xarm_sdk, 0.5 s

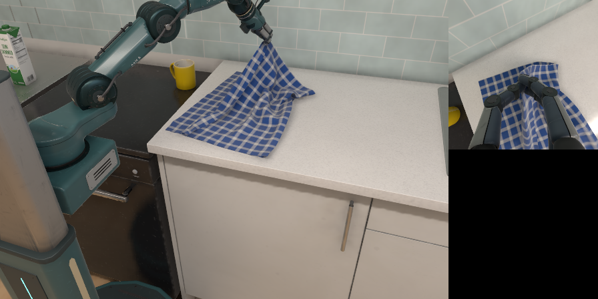R 687 -333 247, 56 -30 -77, -47 -88 0, 0, tips 0 -3 121, 10 -1 123, -10 6 121. Camera -503 -665 699, 75 31 -58, 36 -93 -4
arm.set_servo_cartesian([686.5, -332.6, 246.9, 179.8, -39.7, -27.6])
arm.set_gripper_position(0)
arm.move_thumb(0.0, -3.0, 121.0)
arm.move_index(9.7, -0.6, 122.6)
arm.move_middle(-9.7, 6.3, 121.1)

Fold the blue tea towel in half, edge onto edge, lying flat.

arm.set_servo_cartesian([689.4, -316.1, 252.4, 180.0, -39.0, -27.0])
arm.move_thumb(0.0, 20.8, 104.1)
arm.move_index(9.7, -21.6, 108.9)
arm.move_middle(-9.7, -10.8, 112.4)
